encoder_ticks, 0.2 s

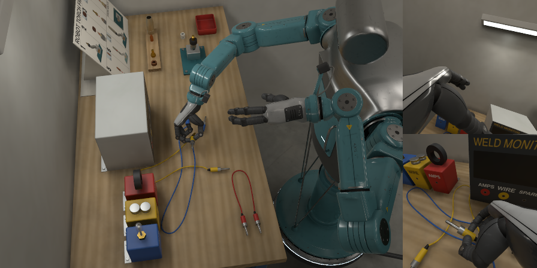R joints 77 24 -67 86 65 -65 73, 581 -3 52, -26 58 -77, 95 0 -32, 2, tips 19 35 106, 19 58 108, 6 45 63. L joints 111 60 -45 139 65 -91 123, 446 178 432, 59 -65 -48, -80 -56 -22, 96, tips 15 12 123, 21 -106 124, 4 -106 125. Torso joints 251. Base. Camera 617 845 1244, -4 -59 -80, -99 11 -3
2923,2320,1289,3022,2793,1310,2876,2,19,35,106,19,58,108,6,45,63,3312,2728,1538,3626,2789,1012,3450,96,15,12,123,21,-106,124,4,-106,125,251,0,0,2048

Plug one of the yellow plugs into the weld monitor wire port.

2921,2322,1296,3040,2744,1263,3041,0,19,53,95,22,39,95,6,45,63,3312,2728,1538,3626,2789,1012,3450,96,15,12,123,21,-106,124,4,-106,125,251,0,0,2048
